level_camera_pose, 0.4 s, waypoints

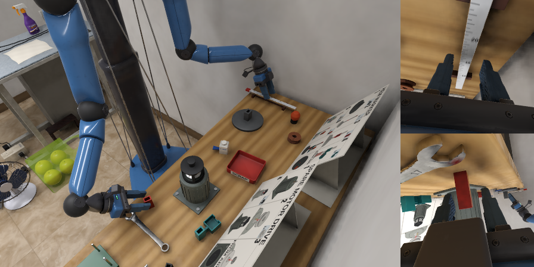R -264 808 451, 74 57 34, -42 0 91, 44. L 287 813 1019, 36 88 -30, 65 0 76, 42. Base. Camera 855, -6 72 69, 100 8 0
R434702363574557534458500591044 L572703505536588470565500576042 B500500500

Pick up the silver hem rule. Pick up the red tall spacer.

R438706364574557534458500591044 L572708503536588470564500577042
